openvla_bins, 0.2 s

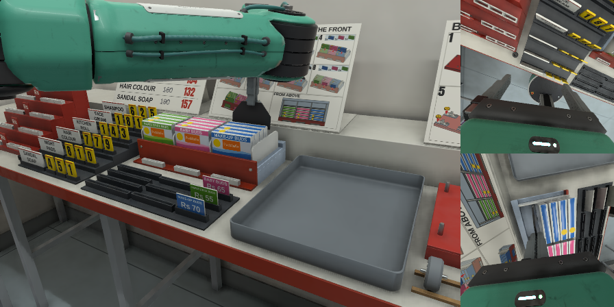R 60 -142 934, -3 96 27, -53 22 -82, 3. L -577 -232 980, 5 93 37, 94 8 -32, 110. Base. Camera 1226, -5 -93 -38

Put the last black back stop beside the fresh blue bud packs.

128 137 131 128 128 128 1 128 128 128 128 128 128 255 128 128 128
